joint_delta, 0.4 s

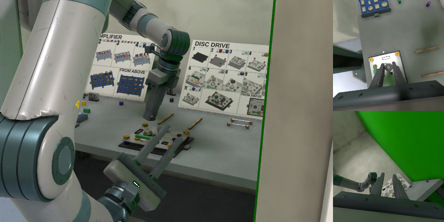R joints -39 37 -36 99 23 74 -148, 221 -217 169, 81 36 46, 58 -43 -69, 30. L joints 59 28 -99 120 67 -100 38, 351 151 91, -19 29 -94, 85 53 0, 28. Torso joints 929. Base. Camera -197 -957 512, 46 83 -31, 88 -48 1

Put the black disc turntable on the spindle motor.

L486470497460491511506473 B500500500
